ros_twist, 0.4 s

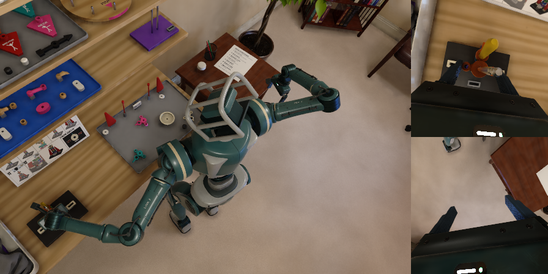R 169 -518 226, 0 0 -100, 99 -17 0, 110. L 195 735 120, 48 13 -87, 25 -97 -1, 75. Base. Camera -331 508 1553, 31 -36 -88, -54 -83 15

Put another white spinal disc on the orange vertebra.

right_twist: {linear: {x: 0.000, y: 0.000, z: 0.000}, angular: {x: 0.00, y: 0.00, z: 0.00}}
right_gripper: {position: 0.110}
left_twist: {linear: {x: -0.006, y: -0.002, z: 0.004}, angular: {x: 0.00, y: -0.01, z: 0.00}}
left_gripper: {position: 0.087}
cmd_vel: {linear: {x: 0.000, y: 0.000}, angular: {z: 0.000}}
